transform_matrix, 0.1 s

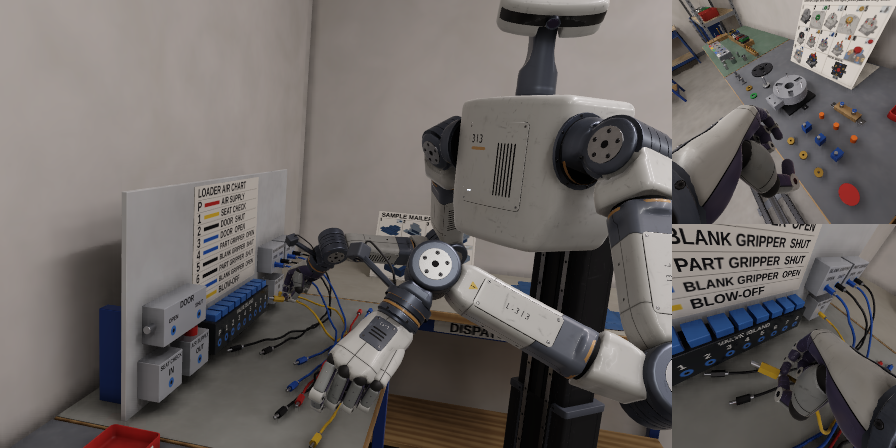R 339 -510 132, 36 -4 -93, -7 -100 2, 0, tips 16 36 107, 19 50 109, 7 45 62, -10 43 56, -22 42 51. L 524 198 228, 20 -29 -93, -82 -57 0, 18, tips 17 -24 106, 17 -70 107, 6 -44 74, -10 -40 66, -22 -39 60. Base. Camera 804 788 574, -41 -90 -16, -91 41 7
right matrix: 0.929 -0.071 0.363 0.339 -0.059 -0.997 -0.044 -0.510 0.365 0.019 -0.931 0.132; gripper: 0.000; thumb: 0.016 0.036 0.107; index: 0.019 0.050 0.109; middle: 0.007 0.045 0.062; ring: -0.010 0.043 0.056; little: -0.022 0.042 0.051
left matrix: 0.534 -0.821 0.204 0.524 -0.766 -0.571 -0.294 0.198 0.358 0.000 -0.934 0.228; gripper: 0.018; thumb: 0.017 -0.024 0.106; index: 0.017 -0.070 0.107; middle: 0.006 -0.044 0.074; ring: -0.010 -0.040 0.066; little: -0.022 -0.039 0.060
base: 0.000 0.000 0.000

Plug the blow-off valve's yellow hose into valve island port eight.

right matrix: 0.875 -0.375 0.306 0.309 -0.318 -0.922 -0.220 -0.578 0.365 0.095 -0.926 0.122; thumb: 0.021 0.063 0.087; index: 0.025 0.026 0.086; middle: 0.007 0.045 0.063; ring: -0.011 0.043 0.056; little: -0.021 0.041 0.051
left matrix: 0.534 -0.821 0.204 0.524 -0.767 -0.571 -0.293 0.197 0.357 0.000 -0.934 0.228; gripper: 0.019; thumb: 0.017 -0.023 0.106; ring: -0.010 -0.040 0.065
